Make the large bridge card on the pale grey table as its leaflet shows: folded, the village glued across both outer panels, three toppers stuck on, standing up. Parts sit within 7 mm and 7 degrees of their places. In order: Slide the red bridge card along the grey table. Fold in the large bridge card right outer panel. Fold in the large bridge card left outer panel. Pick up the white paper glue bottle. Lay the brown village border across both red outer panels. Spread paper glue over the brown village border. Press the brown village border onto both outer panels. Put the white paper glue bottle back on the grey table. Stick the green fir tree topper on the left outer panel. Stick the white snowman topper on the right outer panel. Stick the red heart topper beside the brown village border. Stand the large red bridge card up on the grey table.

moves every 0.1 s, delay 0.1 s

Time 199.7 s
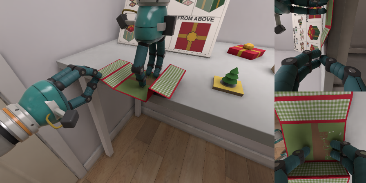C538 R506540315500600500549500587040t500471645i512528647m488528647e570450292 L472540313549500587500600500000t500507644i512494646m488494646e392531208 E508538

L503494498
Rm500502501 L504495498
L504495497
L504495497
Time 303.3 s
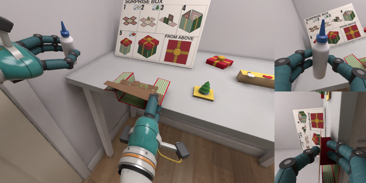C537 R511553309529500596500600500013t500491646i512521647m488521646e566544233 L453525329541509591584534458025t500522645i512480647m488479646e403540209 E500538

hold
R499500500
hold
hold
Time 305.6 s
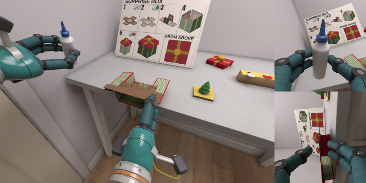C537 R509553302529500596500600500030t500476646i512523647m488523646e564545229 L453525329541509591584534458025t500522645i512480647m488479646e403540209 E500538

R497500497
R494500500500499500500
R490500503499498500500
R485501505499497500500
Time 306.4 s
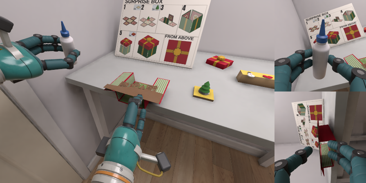C537 R498553304523502597499600498030t500476646i512523647m488523646e556544231 L453525329541509591584534458025t500522645i512480647m488479646e403540209 E500538

R478500511499496500500
R477500511
R477500511499498500500
R478499513499498500500
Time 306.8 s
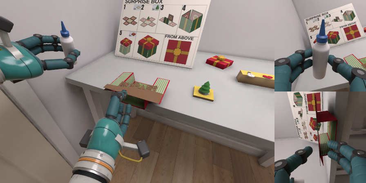C537 R489553308518503598499600497030t500476646i512523647m488523646e551543234 L453525329541509591584534458025t500522645i512480647m488479646e403540209 E500538

R480500513499498500500
R482500512
R485500509499499500500
R490500507
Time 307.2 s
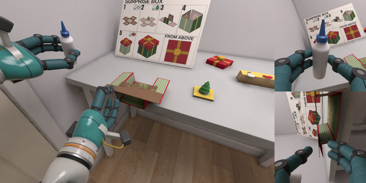C537 R479553314516504599500600496030t500476646i512523647m488523646e541539238 L453525329541509591584534458025t500522645i512480647m488479646e403540209 E500538

R494500504499499500500
hold
hold
hold
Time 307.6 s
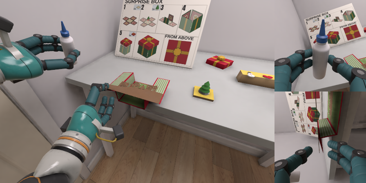C537 R477553316515505599500600495030t500476646i512523647m488523646e539539238 L453525329541509591584534458025t500522645i512480647m488479646e403540209 E500538

R501501502
R501500503
R501500505
R501500507
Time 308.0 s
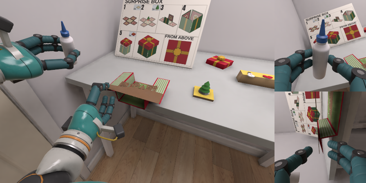C537 R477553317515505599500600495030t500476646i512523647m488523646e539538239 L453525329541509591584534458025t500522645i512480647m488479646e403540209 E500538

R502500509
R502499510
R502499509
R501499508
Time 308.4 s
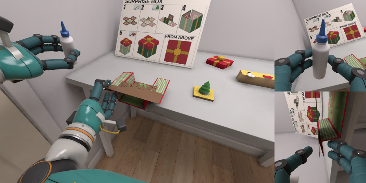C537 R478553321515505599500600495030t500476646i512523647m488523646e539537241 L453525329541509591584534458025t500522645i512480647m488479646e403540209 E500538

R501500506
R501500504
hold
R500500501
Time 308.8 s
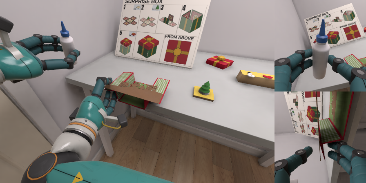C537 R478553323515505599500600495030t500476646i512523647m488523646e539537242 L453525329541509591584534458025t500522645i512480647m488479646e403540209 E500538

hold
hold
Rt500505500i500495500m500496500
Rt500506500
Ri500495500m500495500
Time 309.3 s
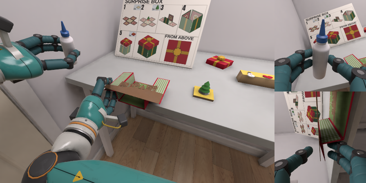C537 R478553323515505599500600495024t500479646i512520647m488520646e539537242 L453525329541509591584534458025t500522645i512480647m488479646e403540209 E500538

Rt500506500i500494500m500495500
Rt500506500i500494500m500495500
Ri500494500m500495500
Rt500506500i500494500m500495500
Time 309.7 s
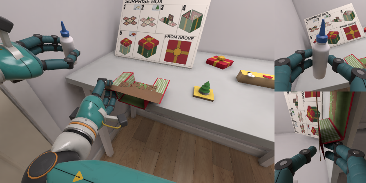C537 R478553323515505599500600495013t500485646i512514647m488516646e539537242 L453525329541509591584534458025t500522645i512480647m488479646e403540209 E500538

Rt500506500i500494500m500495500
Ri500494500m500495500
Rt500506500i500494500m500495500
Rt500501500m500495500
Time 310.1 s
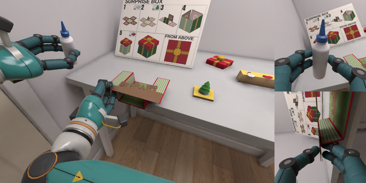C537 R478553323515505599500600495000t500491646i512508647m488510647e539537242 L453525329541509591584534458025t500522645i512480647m488479646e403540209 E500538

Ri500499499m500495500
Rt500503498i500496498m500499499
Rt500508497i500495498m500498499
Rt500511495i500493497m500497498
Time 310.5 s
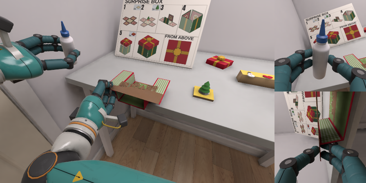C537 R478553323515505599500600495000t500492646i512507647m488508647e539537242 L453525329541509591584534458025t500522645i512480647m488479646e403540209 E500538

Rt500510496m500496498
Ri500492497m500495498
hold
hold
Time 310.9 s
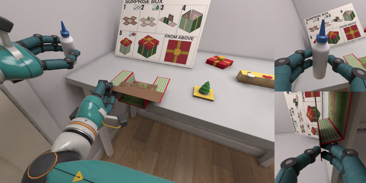C537 R478553323515505599500600495000t500493646i512507647m488508646e539537242 L453525329541509591584534458025t500522645i512480647m488479646e403540209 E500538

hold
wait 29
R501500500
R501500499
R501500499
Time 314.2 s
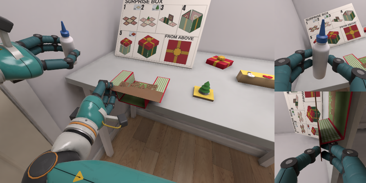C537 R478553323515505599500600495000t500493646i512507647m488508646e539537242 L453525329541509591584534458025t500522645i512480647m488479646e403540209 E500538

hold
R501500500
R502500500
Rt500507497m500494497
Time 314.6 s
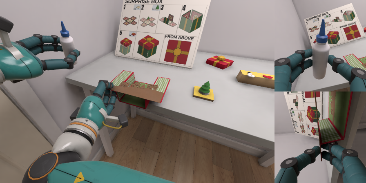C537 R479553323515505599500600495000t500493646i512507647m488508646e540537242 L453525329541509591584534458025t500522645i512480647m488479646e403540209 E500538

R501500499
hold
R501500499
hold
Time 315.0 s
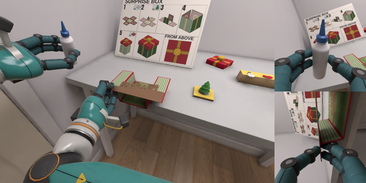C537 R479553322515505599500600495000t500493646i512507647m488508646e540537241 L453525329541509591584534458025t500522645i512480647m488479646e403540209 E500538

hold
hold
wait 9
Rt500504498i500496498m500498499
Rt500499500i500499500m500499500
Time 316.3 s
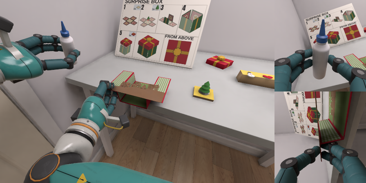C537 R479553322515505599500600495000t500493646i512507647m488508646e540538241 L453525329541509591584534458025t500522645i512480647m488479646e403540209 E500538

Rt500498500i500502500m500502500
Rt500497500i500503500m500503500
Rt500497500i500504500m500504500
Rt500492499i500509499m500508500
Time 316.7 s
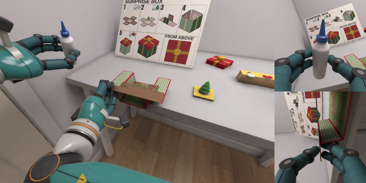C537 R479553322515505599500600495002t500490646i512509647m488510646e540538241 L453525329541509591584534458025t500522645i512480647m488479646e403540209 E500538

Rt500489499i500511499m500511500
Rm500508500
Rt500495500
hold
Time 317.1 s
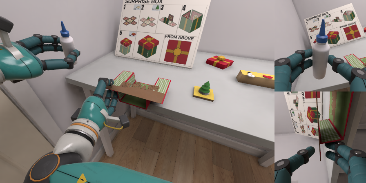C537 R479553322515505599500600495023t500479645i512519646m488519646e540538241 L453525329541509591584534458025t500522645i512480647m488479646e403540209 E500538

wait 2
R500500499t500499500i500501500m500501500
R499499497
R497500494
R496500492
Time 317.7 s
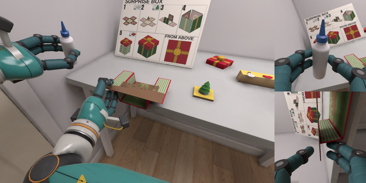C537 R479553321515505599500600495025t500478645i512521646m488520646e540538241 L453525329541509591584534458025t500522645i512480647m488479646e403540209 E500538

R495500491
R494500490
R495500490
R496499491
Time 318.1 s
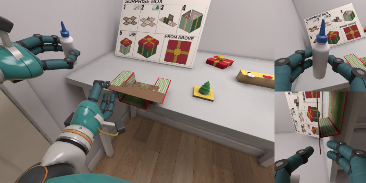C537 R477553317515505599500600495026t500478645i512521646m488521646e539538239 L453525329541509591584534458025t500522645i512480647m488479646e403540209 E500538

R500496491499500501500
R504492491498499501500e510503499
R511487490497499500500
R516483490496499500500
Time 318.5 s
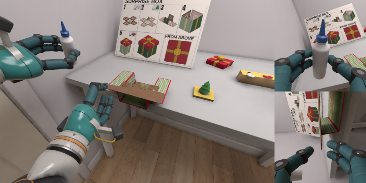C537 R477551314514507599499600493026t500478645i512521646m488521646e541539238 L453525329541509591584534458025t500522645i512480647m488479646e403540209 E500538

R520481489494498501500
R523478489493498501500
R525479489493499501500
R526480489492499501500
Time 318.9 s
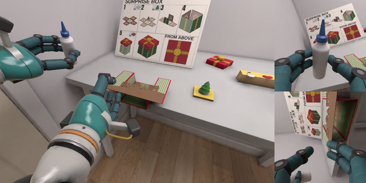C537 R487542309511517598498599483026t500478645i512521646m488521646e554543235 L453525329542509591584534458025t500522645i512480647m488479646e403540209 E500538

R527482489491499501500
R528482491491500501500
R528484493492500501500
R518490496495500500500
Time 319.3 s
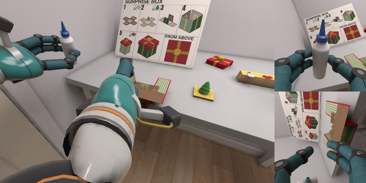C537 R497535304510529595497596471026t500478645i512521646m488521646e560544233 L453525329542509591584534458025t500522645i512480647m488479646e403540209 E500538

R507496498
hold
hold
hold
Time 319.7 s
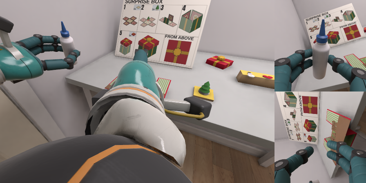C537 R502532303510533594497594467026t500478645i512521646m488521646e562544233 L453525329541509591584534458025t500522645i512480647m488479646e403540209 E500538

Rm500501500
Rt500492503i500508503m500508503
Rt500475506i500525505m500525505
Rt500459503i500540503m500540503
Rt500454497i500541498m500541498
Rt500468495i500532495m500532496
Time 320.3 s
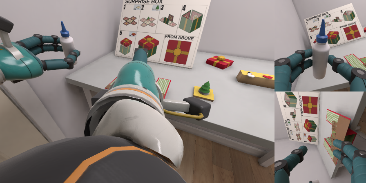C537 R502532303510533594497594467083t500449651i512549652m488549651e562544233 L453525329541509591584534458025t500522645i512480647m488479646e403540209 E500538

Rt500482495m500519495
Rm500509498
hold
Rt500504500i500496500m500496500
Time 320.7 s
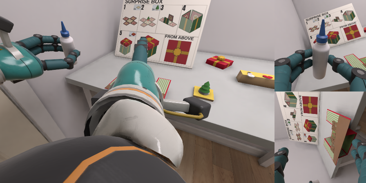C537 R502532303510533594497594467126t500425646i512572647m488573647e562544233 L453525329541509591584534458025t500522645i512480647m488479646e403540209 E500538

Rt500513500i500488500m500488500
hold
Rt500511499i500490499m500490499
Rt500507499i500490499m500490499
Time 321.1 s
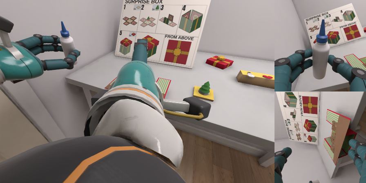C537 R502532303510533594497594467109t500436646i512562647m488562647e562544233 L453525329541509591584534458025t500522645i512480647m488479646e403540209 E500538

Rt500506500i500489500m500489500
Rt500505500i500488500m500488500
Rt500506500i500487497m500488498
Rt500507500i500488493m500488494
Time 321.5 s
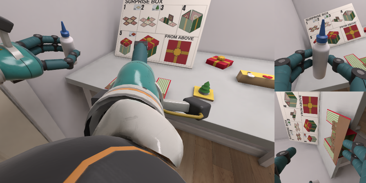C537 R502532303510533594497594467089t500443645i512549647m488550647e562544233 L453525329541509591584534458025t500522645i512480647m488479646e403540209 E500538

Rt500508500i500487487m500487489
Rt500509500i500488487m500487486
Rt500509496i500491490m500490489
Rt500510492i500496495m500497494
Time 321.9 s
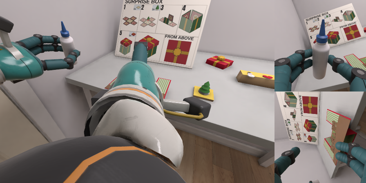C537 R502532303510533594497594467066t500451645i512534635m488535637e562544233 L453525329541509591584534458025t500522645i512480647m488479646e403540209 E500538

Rt500510489i500498499m500498498
Rt500512487i500499500
Rt500507497i500498499m500497499
Rt500498502i500499500m500499500
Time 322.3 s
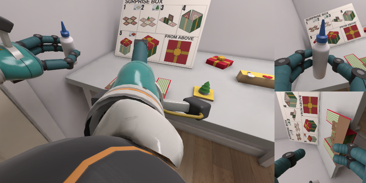C537 R502532303510533594497594467046t500467633i512529631m488530631e562544233 L453525329541509591584534458025t500522645i512480647m488479646e403540209 E500538

Rt500499500
Rt500501495
Rt500504494
Rt500500499i500499500m500499500
Rt500501500i500498499m500497499
